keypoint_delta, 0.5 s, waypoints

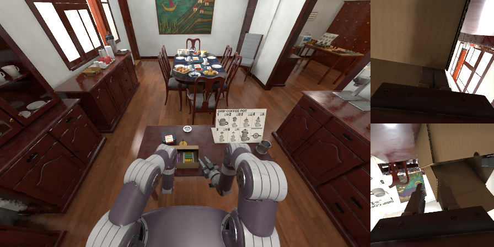R 118 756 431, -37 28 89, -92 0 -39, 33. L -112 787 482, -3 12 99, -100 2 -4, 6. Base. Camera 891, 0 69 72, 100 0 0

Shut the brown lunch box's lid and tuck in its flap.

R536429533449542471450545426 L500500500507500500494500500 B500500500
